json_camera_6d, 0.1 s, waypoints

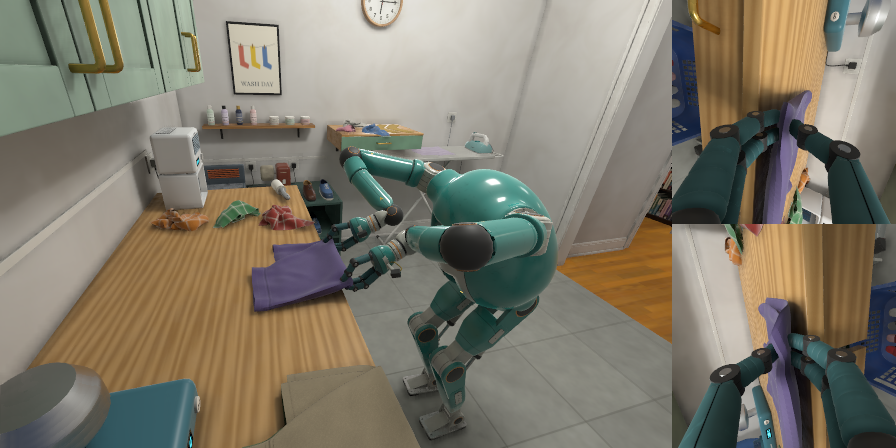R -24 62 1034, -92 39 8, 38 80 45, 4, tips 0 -11 146, 12 11 148, -12 9 148. L 31 157 842, -85 50 -14, -35 -76 -55, 5, tips 0 12 146, 12 -11 147, -12 -9 148. Base. Camera 1433, 3 -90 -44
{"right": {"position": [-0.024, 0.062, 1.034], "rotation": [-0.116, -0.446, 0.888, 0.383, 0.804, 0.454], "gripper": 0.004, "thumb": [0.000, -0.011, 0.146], "index": [0.012, 0.011, 0.148], "middle": [-0.012, 0.009, 0.148]}, "left": {"position": [0.031, 0.157, 0.842], "rotation": [0.385, 0.422, -0.821, -0.351, -0.755, -0.553], "gripper": 0.005, "thumb": [0.000, 0.012, 0.146], "index": [0.012, -0.011, 0.147], "middle": [-0.012, -0.009, 0.148]}, "base": [0.000, 0.000, 0.000]}

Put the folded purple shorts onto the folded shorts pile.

{"right": {"position": [-0.032, 0.045, 1.026], "rotation": [-0.118, -0.442, 0.889, 0.376, 0.809, 0.452], "gripper": 0.000, "thumb": [0.000, 0.005, 0.139], "index": [0.012, -0.003, 0.142], "middle": [-0.012, -0.006, 0.142]}, "left": {"position": [0.024, 0.142, 0.830], "rotation": [0.388, 0.422, -0.820, -0.349, -0.756, -0.554], "gripper": 0.000, "thumb": [0.000, -0.003, 0.139], "index": [0.012, 0.000, 0.143], "middle": [-0.012, 0.005, 0.142]}, "base": [0.000, 0.000, 0.000]}
